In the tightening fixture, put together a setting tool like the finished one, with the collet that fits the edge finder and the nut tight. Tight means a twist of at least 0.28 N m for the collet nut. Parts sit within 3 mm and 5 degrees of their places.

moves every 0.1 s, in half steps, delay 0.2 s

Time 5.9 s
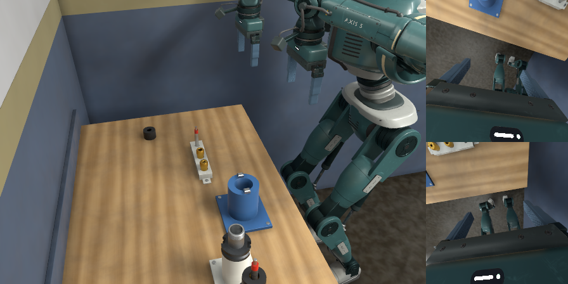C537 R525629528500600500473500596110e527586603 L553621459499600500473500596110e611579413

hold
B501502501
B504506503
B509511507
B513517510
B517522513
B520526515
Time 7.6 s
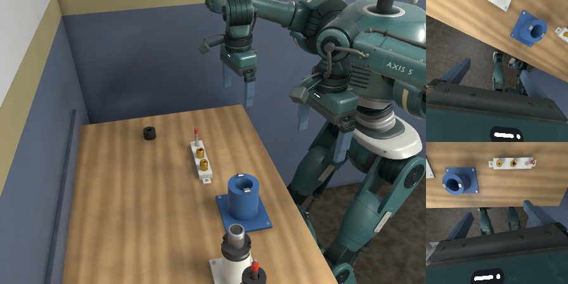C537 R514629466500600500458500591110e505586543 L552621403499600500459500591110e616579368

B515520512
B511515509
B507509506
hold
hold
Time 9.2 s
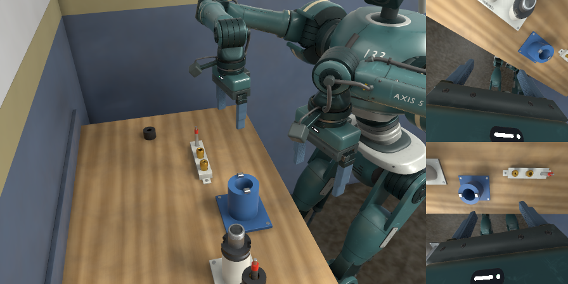C537 R508637453500600500458500591088e498591528 L544626384500600500449500586091e612580353

R461574551502510499500 L419550482498484501500
R463572553500512500500 L419550482498484501500
R464572551501512502500 L421552484498484501500
R463574550501512502500e510524545 L424552484500484503500
R463576550500512500500 L439546487501488502500
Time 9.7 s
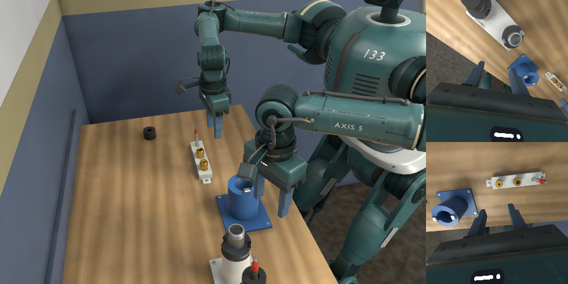C537 R498657467500600500468500595043e498601543 L522640380501600500437500578054e594583357

R463572547500510500500 L459536489500492500500e464514519
R473560537500508500500 L478518495498494501500
R483544526498506501500
R491524515 L502502499
R497506502500502500500
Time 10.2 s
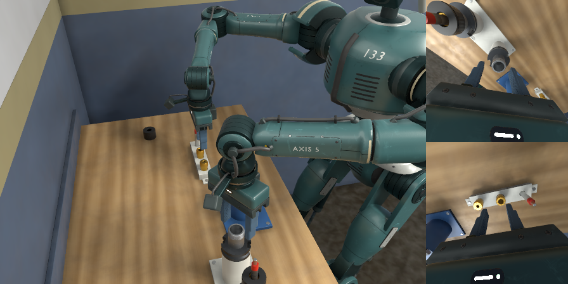C537 R488676480500600500477500597040e501608553 L508650377501600500430500571054e582588363

L500500500
hold
L498502501500500500493
L498524504
L498546507
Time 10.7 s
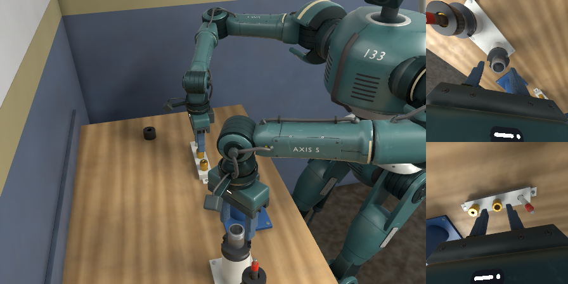C537 R487679481500600500479500598040e501610554 L508651377500600500429500571054e582589362

R500500500 L498554504
L500548500
L500528500
hold
L500500500
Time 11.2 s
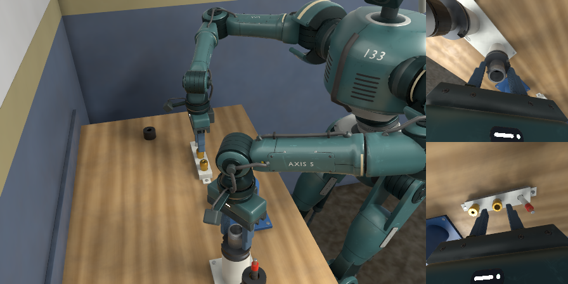C537 R487679481500600500479500598040e501610554 L508661378500600500429500571047e581594362

L500500500500500500460
L500500500500500500460
L500500500500500500460
L500500500500500500464
hold
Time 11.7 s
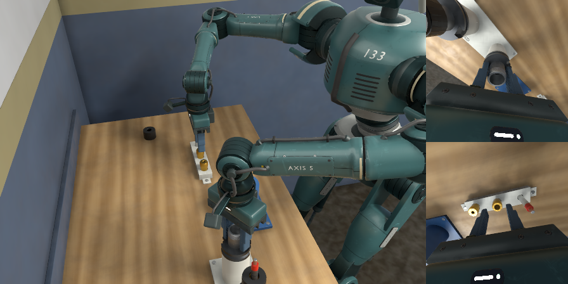C537 R487679481500600500479500598040e501610554 L508662378500600500429500571033e581594362

hold
L500496500500502500500
L500474500500510500500
L500446500500520500500
L498414501498530501500e505460506
L498394504500536503500e506454508
L498390501501536502500e505458509
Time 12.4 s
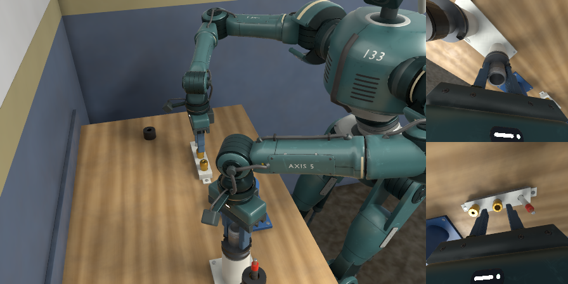C537 R487679481500600500479500598040e501610554 L508658377501600500435500576033e581593362

L501398504501536502500e503462510
L504418528500536500500e500468513
L509438557500536500500e498472514
L512458580500538500500e497474515
L513474587500536500500e492480516
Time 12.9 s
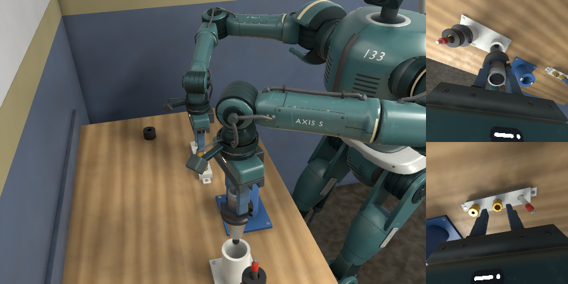C537 R487679481500600500479500598040e501610554 L508634379500600500464500593033e582583364

L514484591500536500500e488486517
L514492591500536500500e484492518
L514496591500536500500e481494521
L515498590500536500500e477494523
L515504590500536500500e474498525
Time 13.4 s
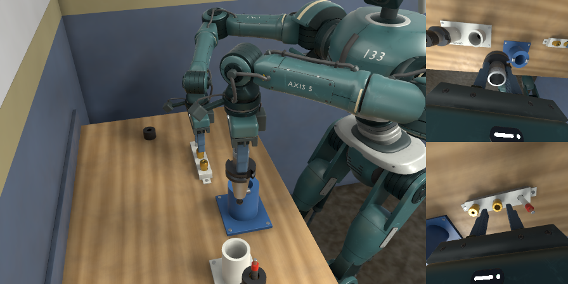C537 R487679481500600500479500598040e501610554 L512629403500600500498500600033e579579369

L513510584500534500500e474498528
L510514564500528500500e479502522
L507514541501520502500e486504514
L505506519501510502500e494504505
L504498505500504500500e498500501
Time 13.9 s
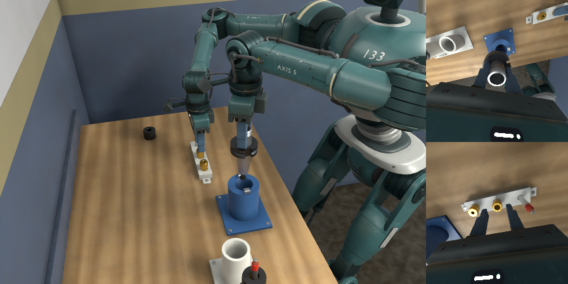C537 R487679481500600500479500598040e501610554 L515633425500600500530500595033e572579376

L500492500e500494503
hold
hold
hold
hold
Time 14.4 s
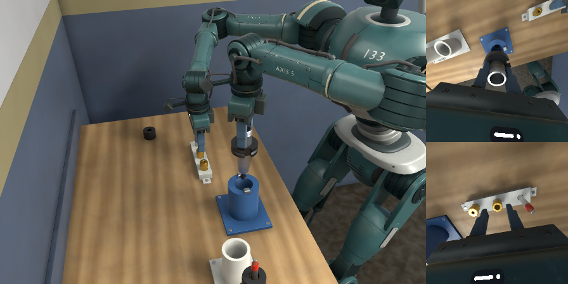C537 R487679481500600500479500598040e501610554 L516635427500600500535500594033e572579376

hold
L501490502
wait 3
R500512503 L501518502
R500524503 L502544503500498500500
R500528503 L501566502
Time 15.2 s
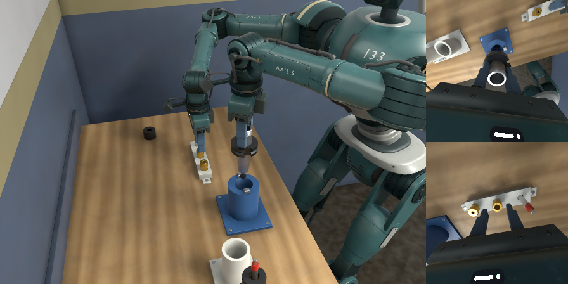C537 R487680481500600500479500598040e501610554 L516635428500600500535500594033e572579376

R500522500501500502460 L500572500e489534496
R501512502 L503568500e490530497
L503556500e492526499
L503538500e493520501
R500500500 L503524500e496512501
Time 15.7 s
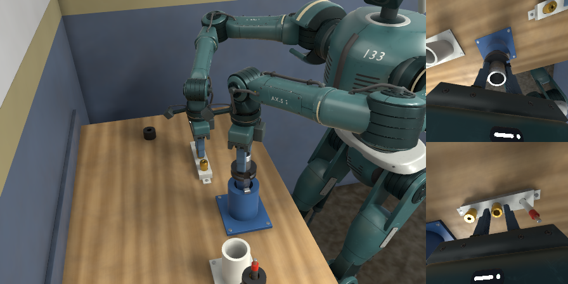C537 R487685482500600501479499598026e501612553 L516654428500600500534500594033e569588375

L501516502e495506504
L501514502e495506504
L500506500e497504502
Le498500501
hold
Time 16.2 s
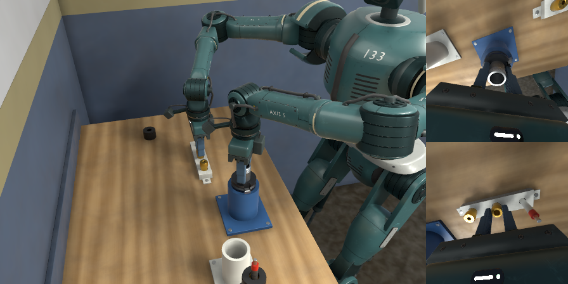C537 R487685482500600501479499598024e501612553 L516662428500600500534500594033e568592375

hold
L503506500500500500514
hold
L502504499
L500500500
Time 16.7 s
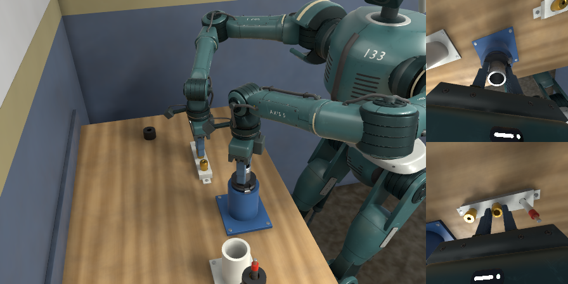C537 R487685482500600500479499598024e501612553 L516662428500600500534500594040e568592375

R500494500 L500496500
R500470500 L500472500
R502440496 L500444500
R511420481 L502420499e511458504
R520412461 L504410492e517454499
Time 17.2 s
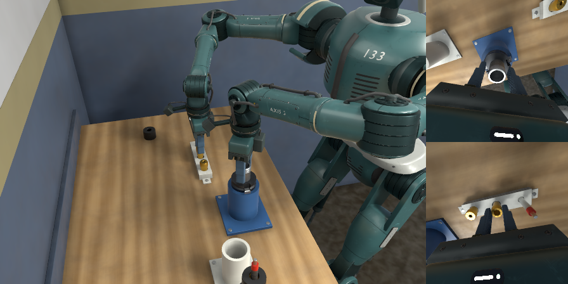C537 R487681482500600500479500598024e501611554 L516658428500600500534500594047e568591375

R530418441 L520428461e537466476
R537426427 L537456430
R543436420 L546480413
R544440417 L549490410
R545446416 L549496410e577504446
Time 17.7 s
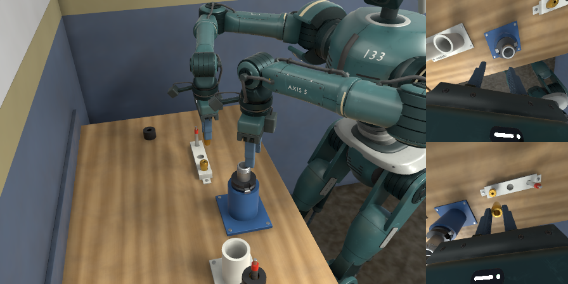C537 R494659468500600501479499598024e498603545 L521641418499600500534500594047e577582369

R546448413 L548500409
R546454413e504468412 L549502407
R547456412e510470410 L549504407
R549464410e516478408 L547504412
R547472412e522484409 L545506416
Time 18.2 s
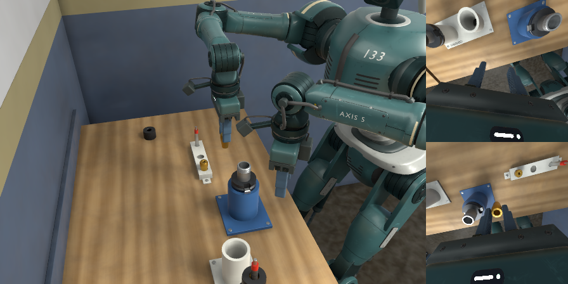C537 R507645444500600501479499598024e497595521 L534640392499600500534500594047e598585355

R537492430e521490430 L537504430
R524508453 L526502452
R511510478 L513502477
hold
L500500500
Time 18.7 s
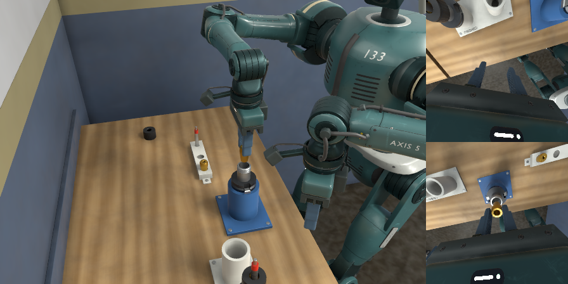C537 R517642426500600501479499598024e502591500 L544641374499600500534500594047e615590349

hold
R500500500
hold
L499500498
L497500500
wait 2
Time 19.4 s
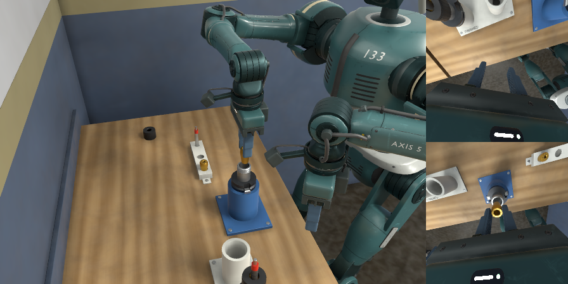C537 R517642426500600501479499598024e502592500 L544642374500600499534501594047e616590349

hold
R498518501
R495534504
R495540504
R498536501
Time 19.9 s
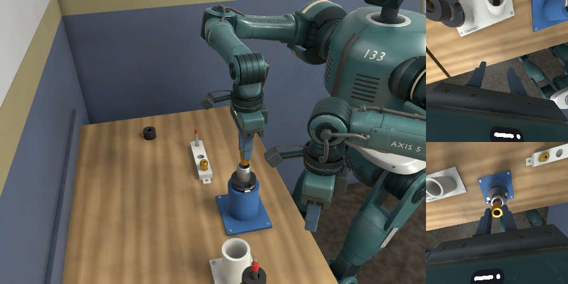C537 R517645426500600501479499598024e502592500 L544642374500600500534501594047e615590349

R500530500
R502522499
R500510500497500500500
R500504500
hold
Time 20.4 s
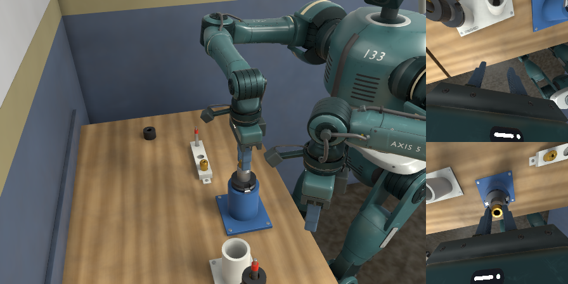C537 R516653427500600500479499598024e501597500 L544642374500600499534501594047e615590349

hold
R500506500500500500514
hold
hold
hold
R500482500
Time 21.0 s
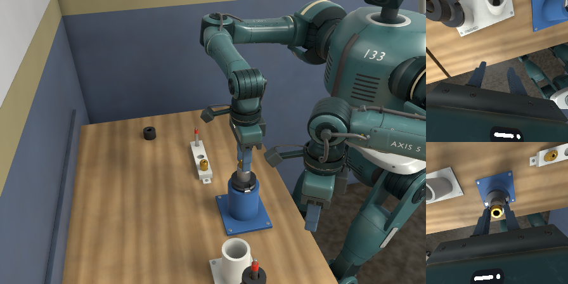C537 R516653427500600500479500598035e501597501 L544642374500600499534501594047e615590349

R500454500
R493442513500500500490
R481450541
R468474566 L500500500
R462504584
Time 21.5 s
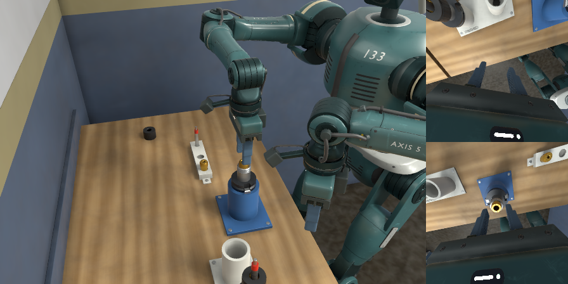C537 R516646428500600499479501598036e501594502 L544642374500600500534501594047e615590349

R458524592
R458532592
R458534592
R458536592e504516592
R458538592
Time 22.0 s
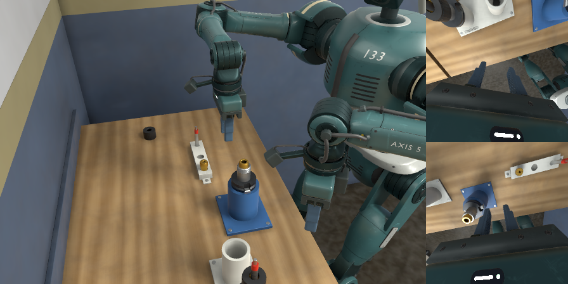C537 R505647449500600499479501598028e497596525 L544642374500600500534501594047e615590349

R458538589
R458540589
R458540589
R460542588
R461544587
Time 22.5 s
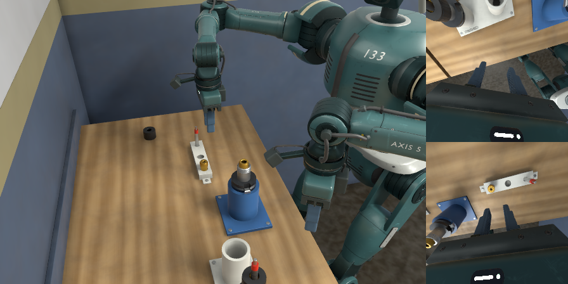C537 R494657474500600499479501598028e500602550 L544642374500600500534501594047e615590349

R466540576
R473534557
R486522534
R493510513
R498502501
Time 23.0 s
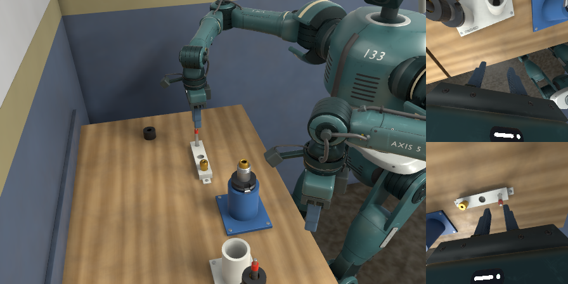C537 R484668495500600499479501598028e508607567 L544642374500600500534501594047e615590349

hold
hold
R500516497502500499497
R502532496e494502492
R503542498
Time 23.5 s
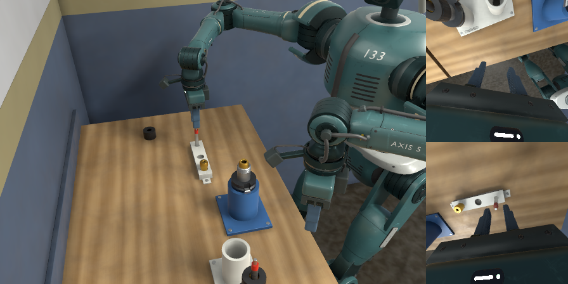C537 R483669497500600500479500598028e508607568 L544642374500600499534501594047e615590349

R500540500
R500538500
R500530500
R500516500
R500504500
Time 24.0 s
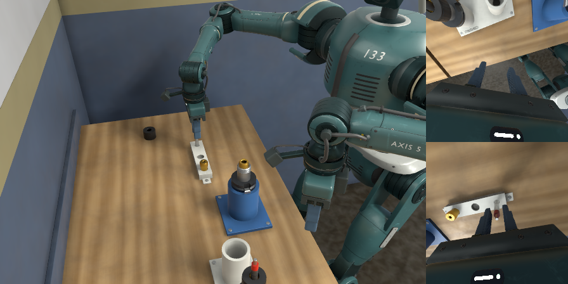C537 R484680496500600500479500598025e507610566 L544642374500600499534501594047e615590349

hold
R500500500500500500475
hold
hold
hold
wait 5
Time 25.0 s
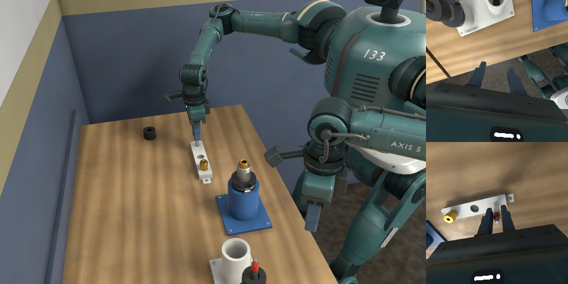C537 R484681496500600500479500598014e507610566 L544642374500600499534501594047e615590349

hold
R500484500
R500454500
R506430488
R514418469
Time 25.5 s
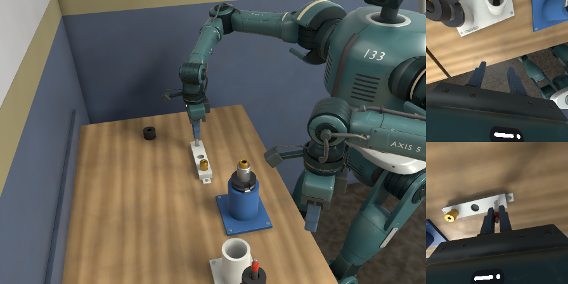C537 R484679496500600500479500598011e507610566 L544642374500600500534501594047e615590349

R523418446
R531428427e472470446
R538438416e471466434
R540444412
R540450412
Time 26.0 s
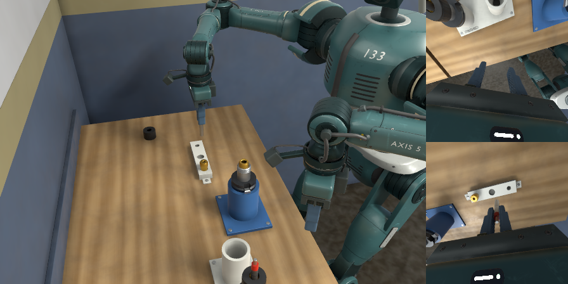C537 R490658483500600500479500598011e504603559 L544642374500600499534501594047e615590349

R542452411
R543456410
R542458408
R542458405
R542460405e507466405
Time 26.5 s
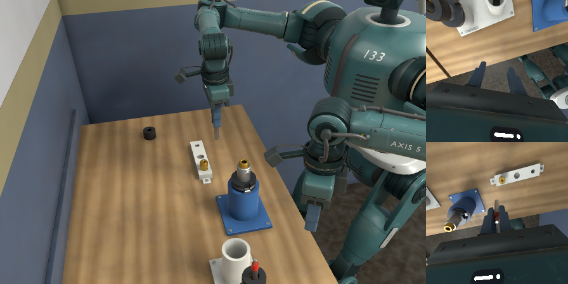C537 R501645459500600501479499598011e498596536 L544642374500600499534501594047e615590349

R544464407e514468405
R545470406
R538480416498500501500
R529494436
R519502462
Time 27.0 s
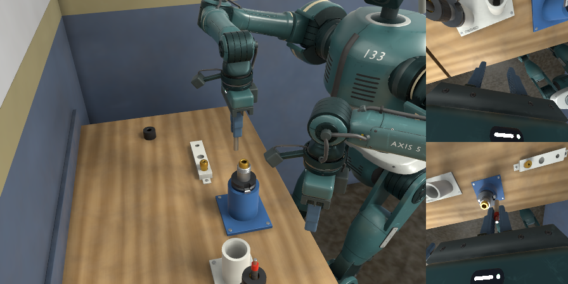C537 R513635433500600501479499598011e500589509 L544642374500600499534501594047e615590349

hold
R500502497
hold
hold
R498508501
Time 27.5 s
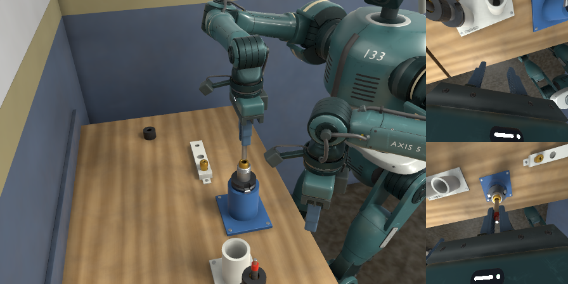C537 R516635426500600500479500598011e503588500 L544642374500600499534501594047e615590349

R498516501
R498522501
R500524500
R500536500
R498544501
